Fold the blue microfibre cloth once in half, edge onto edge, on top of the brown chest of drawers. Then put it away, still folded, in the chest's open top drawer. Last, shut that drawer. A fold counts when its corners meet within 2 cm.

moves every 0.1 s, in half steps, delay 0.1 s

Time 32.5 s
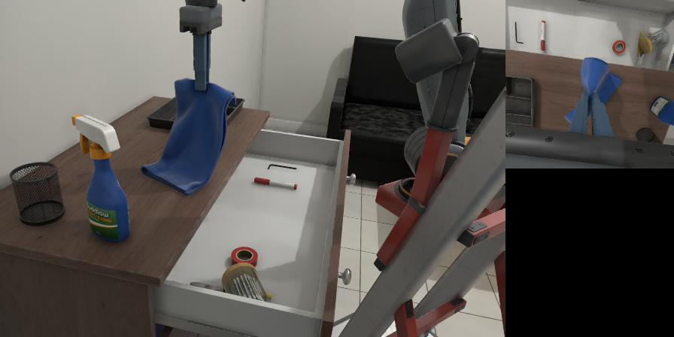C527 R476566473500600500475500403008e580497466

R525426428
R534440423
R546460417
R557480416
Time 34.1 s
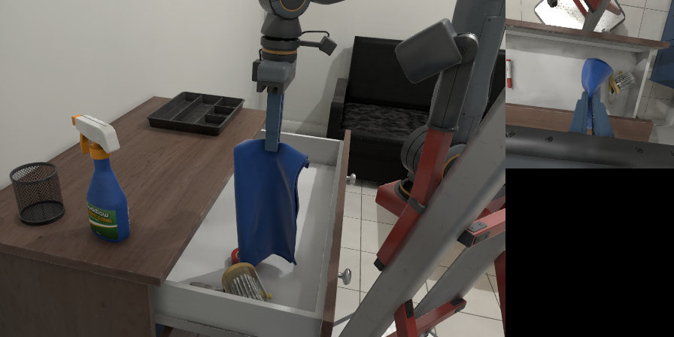C527 R516587436501600500475500403008e613492464

R521552579
R522550581
R522552581
R520552582
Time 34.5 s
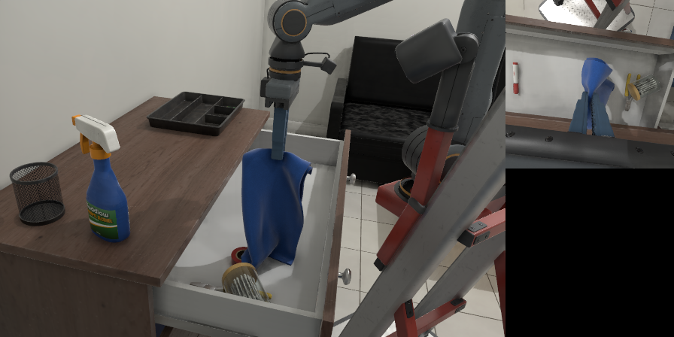C527 R520598453501600499475499403008e618492464

R520552582
R520552582
R521554579502500499500
R520556577502500495500
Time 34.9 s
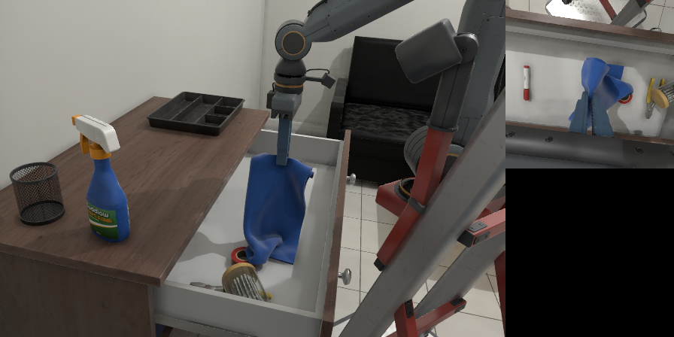C527 R525610470501600499475499403008e618492463

R520560577501498493500
R519562575501498493500
R519562575501498493500
R518562574501498493500
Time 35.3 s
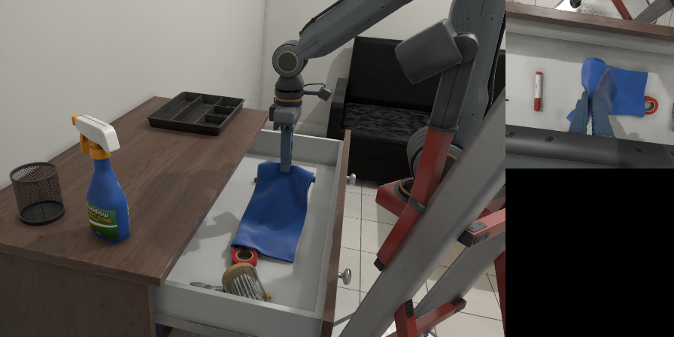C527 R529624486506600498475499403008e610492464

R516560564
R513560554501500497500
R509560542
R505558533
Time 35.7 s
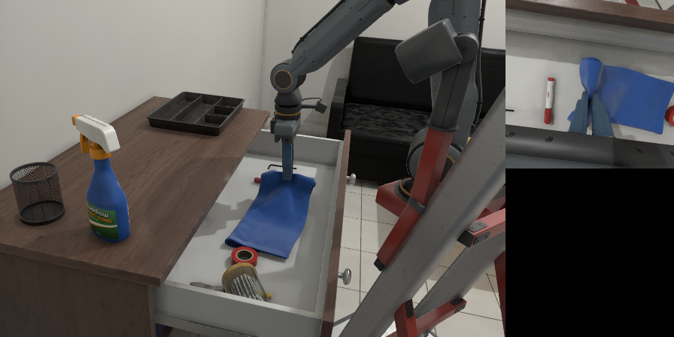C527 R533637499509600497475499403008e597493470

R504552522
R503546512
R502544504
R500542500
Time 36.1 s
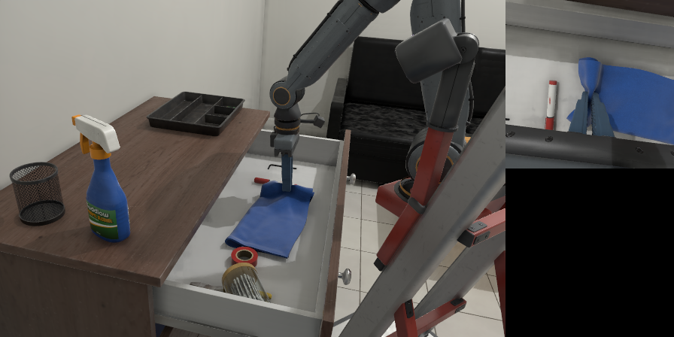C527 R533648503509600497475500403008e588496476

R497536499
R498528501500498500540
R500516500500498500540
R500506500501500502540
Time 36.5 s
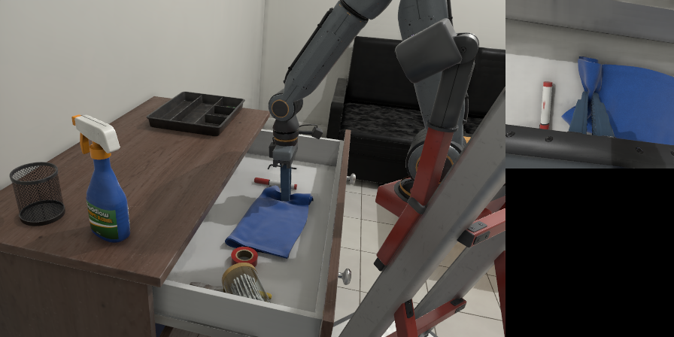C527 R533655503509600497475500403008e581498479

R500500500501500502540
R500500500500500500540
R502502499500500500526
hold
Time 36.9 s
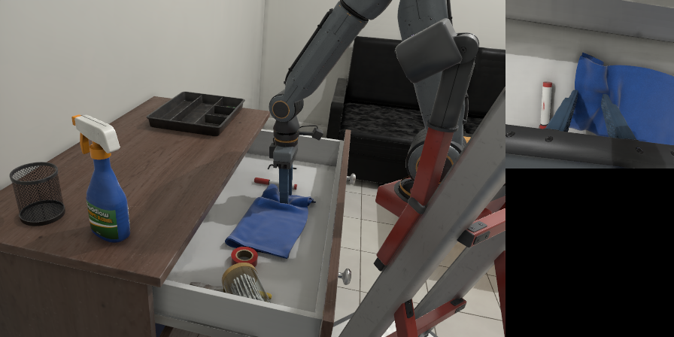C527 R533656503509600498475500403048e581498479

R500500500
hold
hold
hold
hold
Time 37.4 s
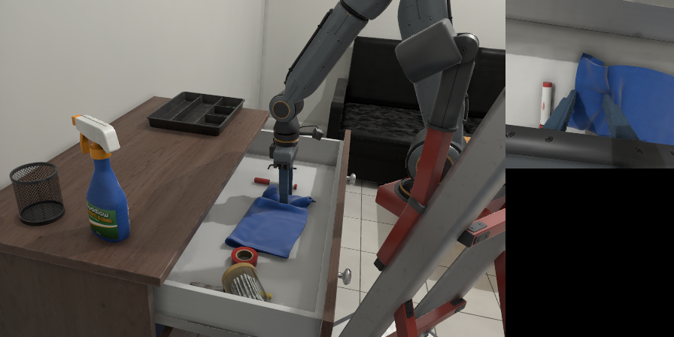C527 R533656503508600498475500403058e581498479

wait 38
R500498500
R500488500
R500470500
R500444500
